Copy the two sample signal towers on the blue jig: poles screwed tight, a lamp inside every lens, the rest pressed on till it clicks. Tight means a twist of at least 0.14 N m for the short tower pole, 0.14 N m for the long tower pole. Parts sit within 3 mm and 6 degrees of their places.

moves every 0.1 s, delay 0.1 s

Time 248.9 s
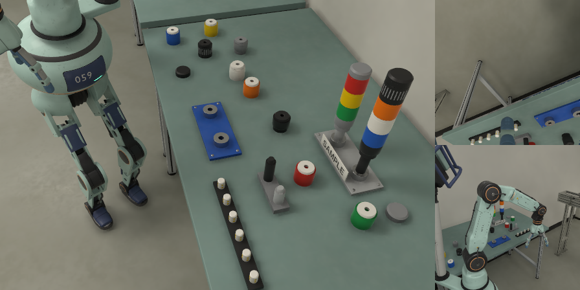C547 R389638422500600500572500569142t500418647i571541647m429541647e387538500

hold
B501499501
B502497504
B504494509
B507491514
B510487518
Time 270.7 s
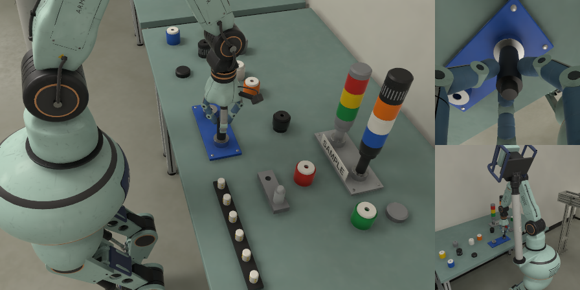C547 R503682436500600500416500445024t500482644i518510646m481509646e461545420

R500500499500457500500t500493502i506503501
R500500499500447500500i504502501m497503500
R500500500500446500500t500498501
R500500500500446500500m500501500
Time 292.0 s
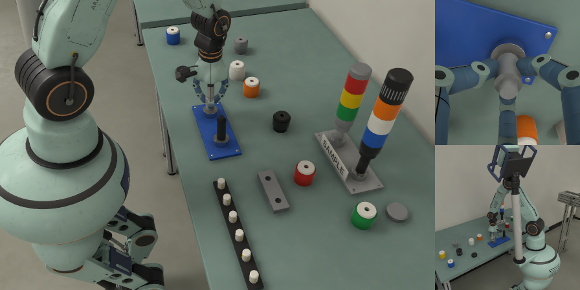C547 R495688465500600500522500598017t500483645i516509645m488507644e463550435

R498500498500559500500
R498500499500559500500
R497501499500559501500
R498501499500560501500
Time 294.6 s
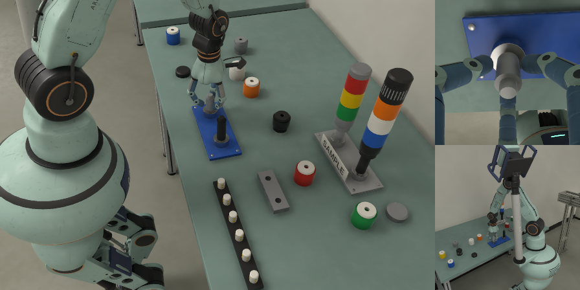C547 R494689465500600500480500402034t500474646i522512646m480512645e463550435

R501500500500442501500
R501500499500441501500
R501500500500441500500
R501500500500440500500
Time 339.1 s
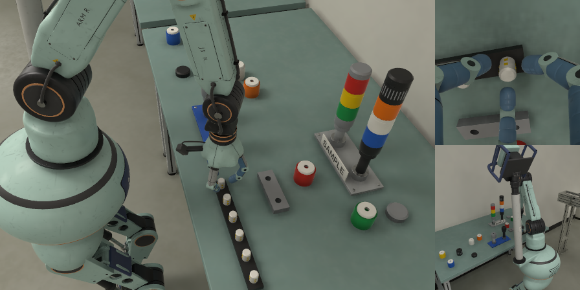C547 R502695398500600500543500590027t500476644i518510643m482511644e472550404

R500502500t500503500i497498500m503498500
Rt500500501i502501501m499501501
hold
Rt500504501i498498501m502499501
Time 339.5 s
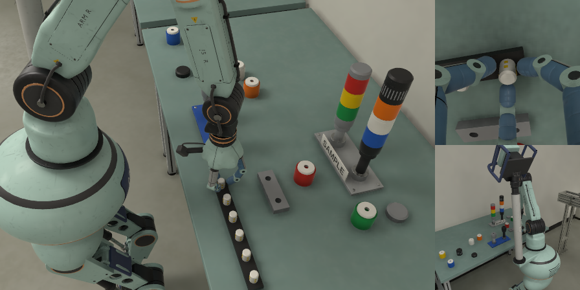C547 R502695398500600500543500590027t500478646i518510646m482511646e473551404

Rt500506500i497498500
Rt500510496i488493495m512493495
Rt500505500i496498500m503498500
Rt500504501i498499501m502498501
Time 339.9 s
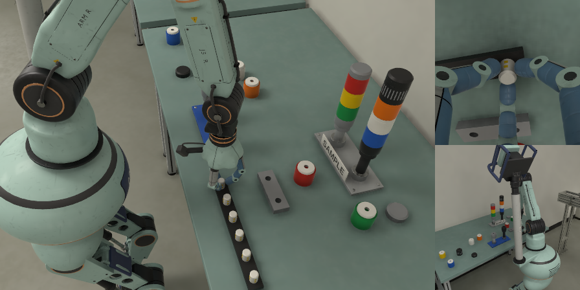C547 R502695398500600500543500590015t500484645i513507645m487508645e473551404

Rt500507496i491495495m509495495
Rt500519488i476486482m525486482
Rt500528479i465480467m535480467
R500498500i467481469m533481469
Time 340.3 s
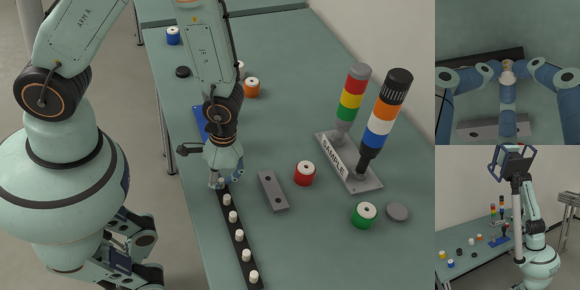C547 R502695398500600500543500590011t500487645i512507644m488507644e473551404

R500490499499500500500i467481470m533481470
R501479499t500526482m532481471
R501465500
R500454503
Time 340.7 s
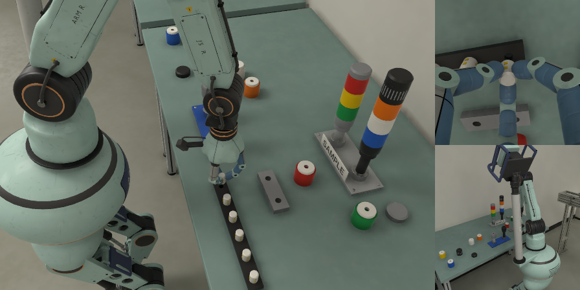C547 R502689398500600499543501590010t500487644i512507644m489507644e469548404

R498450510
R497451517500500500500
R496455526
R496460533
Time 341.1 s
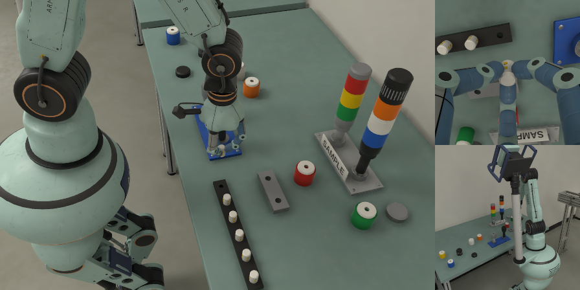C547 R502667403501600499543500590010t500487644i512507644m488507644e449538407

R496468540
R496474547
R494482552
R493490553
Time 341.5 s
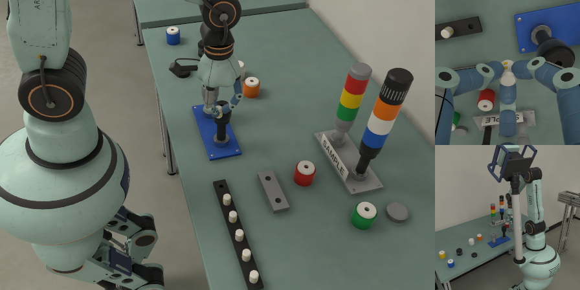C547 R499654421501600498543501590010t500487644i512507644m488507644e435535409

R494498553
R496504555
R497509555
R496513553
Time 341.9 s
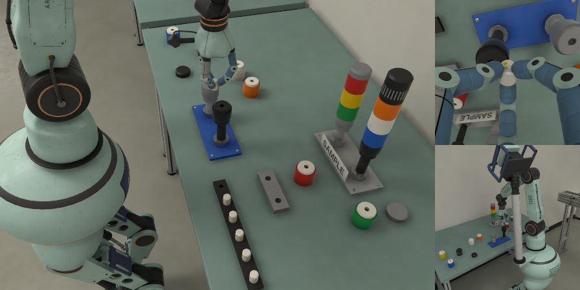C547 R497653444501600498543501590010t500487644i512507644m488507644e437535412

R494515546
R494516537
R495515526
R497512515
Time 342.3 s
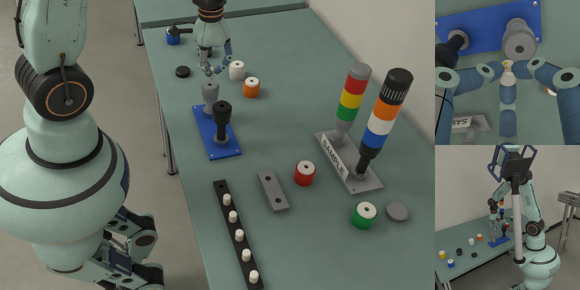C547 R495659462500600498543501590010t500487644i512506644m488507644e445538420

R499507507
hold
hold
Ri467482471m533481471
R500502500
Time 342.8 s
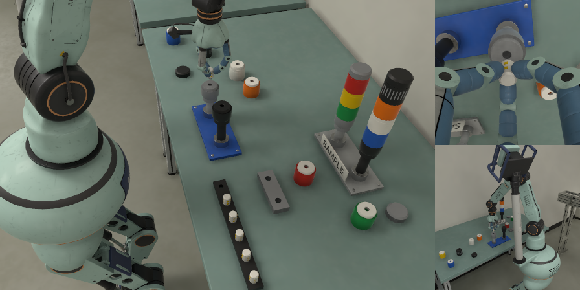C547 R494662465500600499543501590010t500487644i512506644m488507644e448539423

R499510499
R499517498
R499515499
R500509500
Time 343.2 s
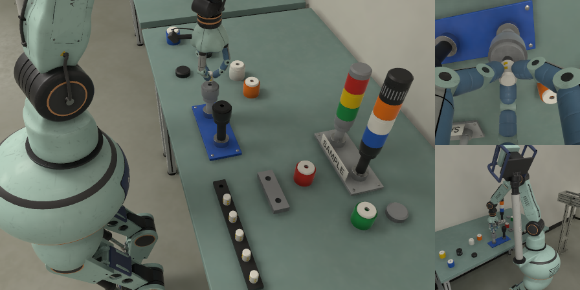C547 R494666464500600499543501590010t500487644i512507644m489507644e450540424

R500505500t500525483i466483470
R499505500
hold
hold
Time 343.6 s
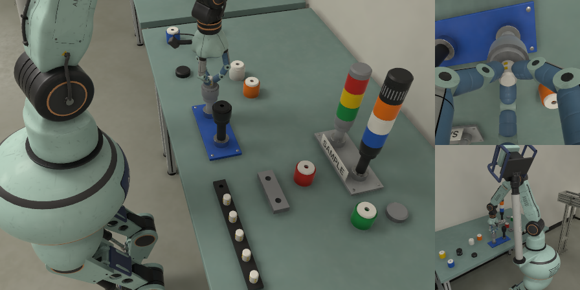C547 R494669464500600500543500590010t500487644i511507644m488507644e451541426

R500503500t500520488i473486480m527485480
Rt500507497i490495495m510494495
R500502500t500499500i501500500m499500500
R500500500t500497500i502501500m498501500
R499494500t500495500i504502500m496502500
R500485498501501500500t500481501i516510501m484509501
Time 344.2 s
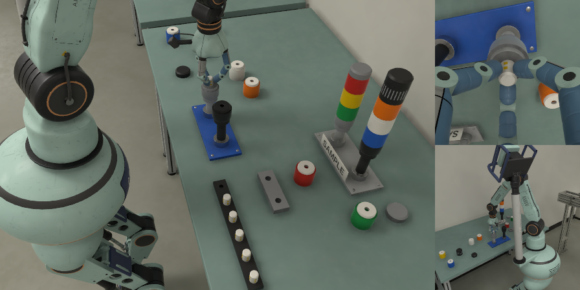C547 R494668464500600499543500590015t500485645i513508645m486508645e451541425

R509478491t500476501i521513501m478512501
R518476482t500482501i517510501m483510501
R527482473500501501500i509505501m491505501
R532491467
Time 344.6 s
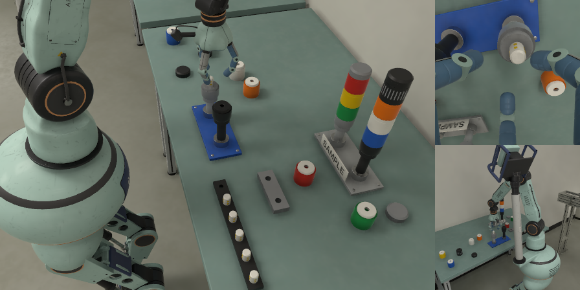C547 R498660461500600501544499590058t500463646i531519646m468519646e447539421

R535497463499501500500
R536499462t500499500
R537501462499501499500
R539502462
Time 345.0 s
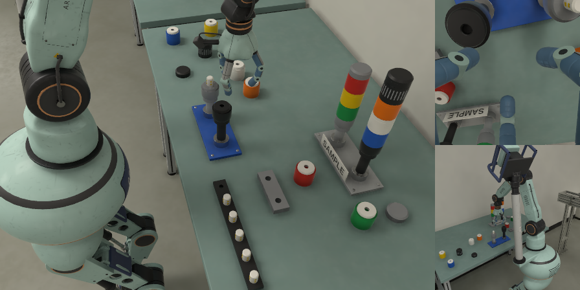C547 R513657445499600501545500589064t500461646i534520647m465520647e451540417

R540503463
R540504464499501500500
R538505464
R537506463499501499500
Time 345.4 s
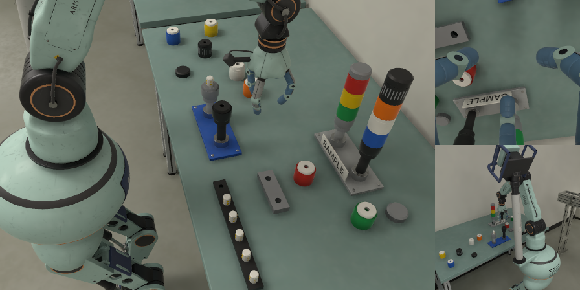C547 R530658429499600501546500589064t500460646i534520647m465520647e462544415

R536508462
R537509462500501499500
R537510463
R537510464499501499500
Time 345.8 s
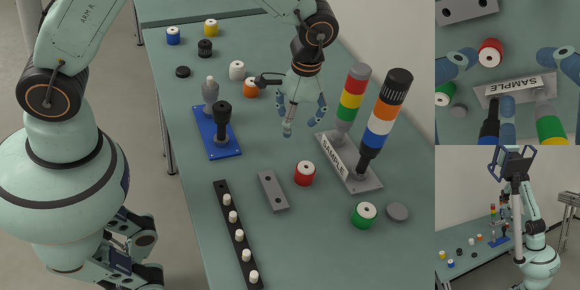C547 R548662411499600501547500588064t500460646i534520647m465520647e477553408

R536510465499501499500
R535511466499501499500
R536514465499501499500
R537516464500501499500
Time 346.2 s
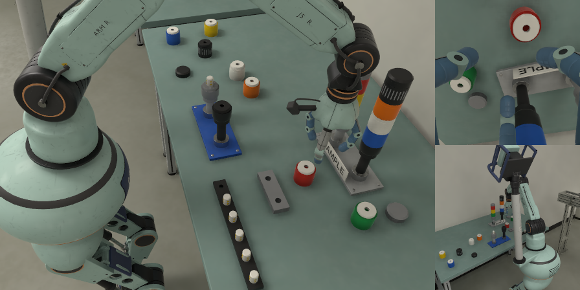C547 R563666395499600500548500588064t500460646i534520647m465520647e489565401

R537518466500501499500
R537520468
R532522472499501499500
R525524478
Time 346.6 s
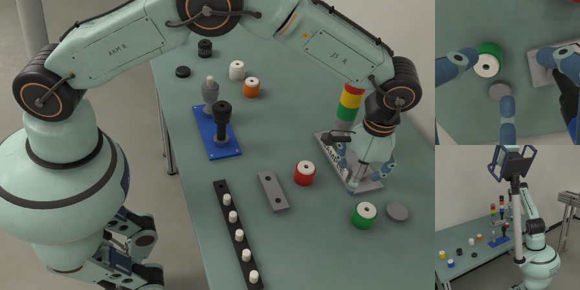C547 R579674380499600500549500587064t500460646i534520647m465520647e501584394

R515522486500501499500
R506518494500501499500
R502510498
hold
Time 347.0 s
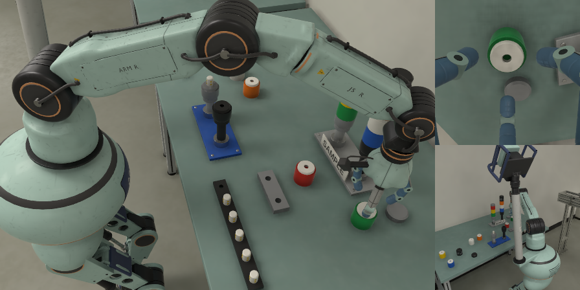C547 R585682375499600500551500586064t500460646i534520647m465520647e504592391

hold
hold
R499509500
R498519500
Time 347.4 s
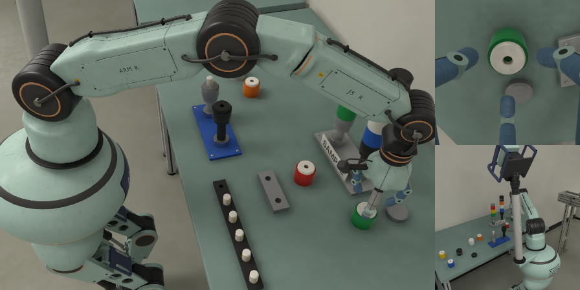C547 R585683375500600500551500586064t500460646i534520647m465520647e504592391

R498525501
R499525501
R500520501
R500514501
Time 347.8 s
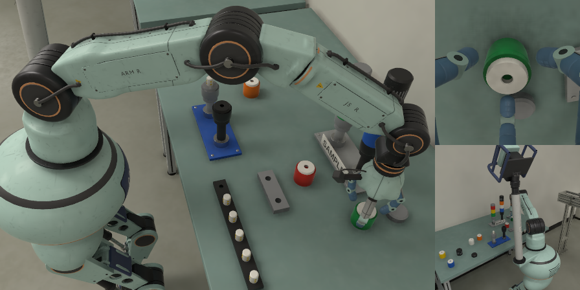C547 R584693375500600500551500586064t500460646i534520647m465520647e506596391

hold
R500502500
hold
hold
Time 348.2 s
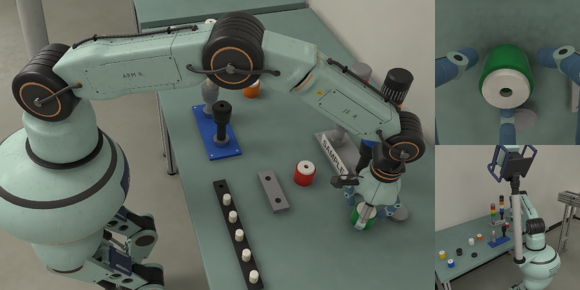C547 R584697375500600500551500586064t500460646i534520647m465520647e506598391

Rt500504500i496497500m504497500
hold
Rt500504500i496497500m505497500
Rt500504500i496498500m505498500
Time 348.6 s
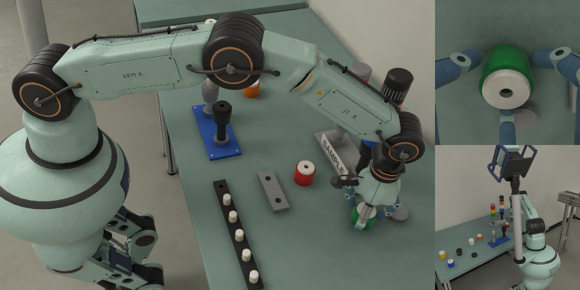C547 R584697375500600500551500586057t500463646i531518647m468518647e506598391

Rt500504500i496498500m505498500
Rt500504500i496498500m505498500
Rt500504500i496498500m505497500
Rt500499500i496498500m500499500
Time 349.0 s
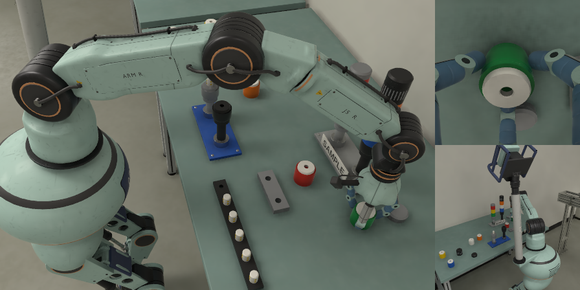C547 R584696375500600500551500586047t500468647i527515647m473516647e506598391

Rt500506498i492495497m509495496
Rt500519493i476486488m525485487
Rt500531485i464480476m537479475
Rt500533483i461479473m539477473
R499498500
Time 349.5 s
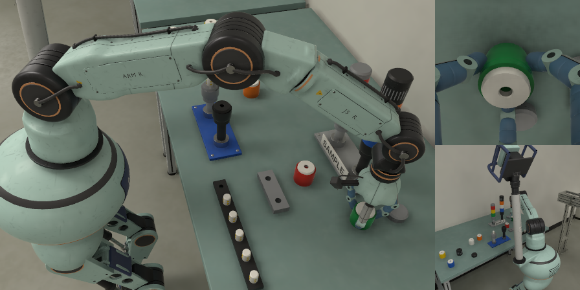C547 R584697375500600500551500586042t500470645i525514646m476515645e506598391

R498490502t500531484
R495481505
R484473516
R472469527
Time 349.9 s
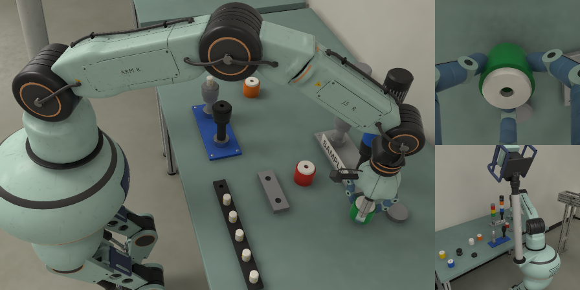C547 R582691377500600500551500586042t500470645i525514646m476515645e505594392

R465469533
R463472535
R464475536
R466476537
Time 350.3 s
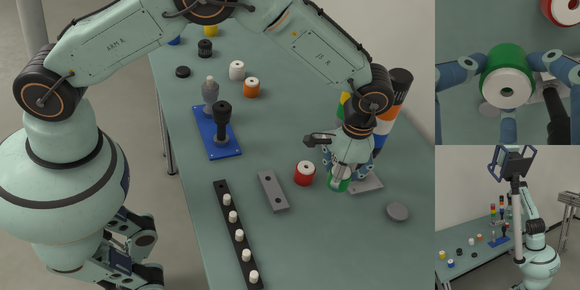C547 R568679391501600500551500586042t500470645i525514646m476515645e495573399

R467477538
R466478538
R464481538m537476474
R463483538
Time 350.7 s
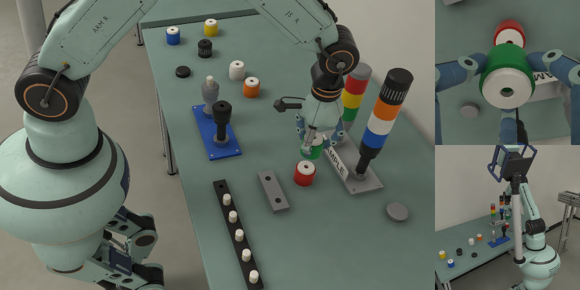C547 R551668410501600500551500586042t500471645i525514646m476515645e479555409

R463484538
R463483538
R463483538
R462485537
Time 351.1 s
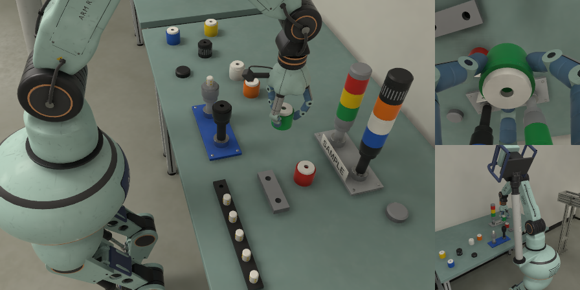C547 R536662424501600500551500586042t500470645i525514646m476515645e469548413

R462486538
R461486539
R461488538
R461489538
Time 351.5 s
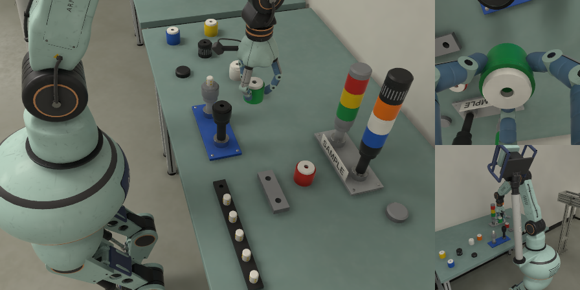C547 R520656441501600500551500586042t500471645i525514646m476515645e456541416

R461491538
R460493538i461480473m537476474
R463497537
R468502533
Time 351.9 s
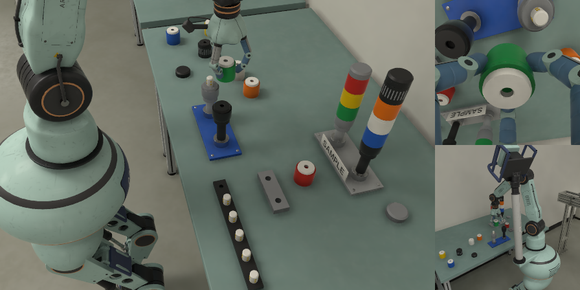C547 R501652459501600499551500586042t500471645i525514646m475515646e444537418

R479508523
R490511513
R496508506
hold
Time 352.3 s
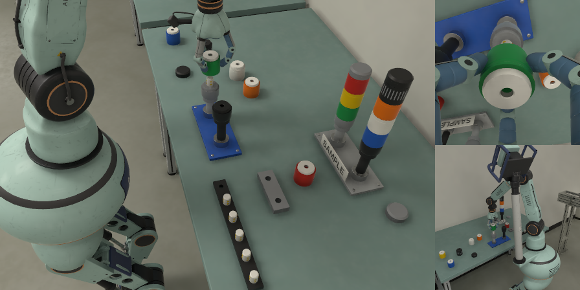C547 R495656465500600500551500586042t500471645i525514646m475514646e444538420

hold
hold
R500507498
R500514497
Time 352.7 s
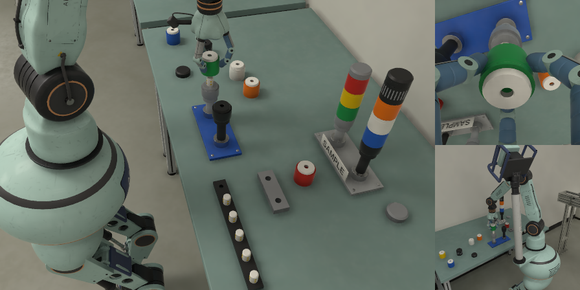C547 R494656465500600500551500586042t500471645i525514646m475514646e445538420

R500516497
R500515498
R499516499
R500515500
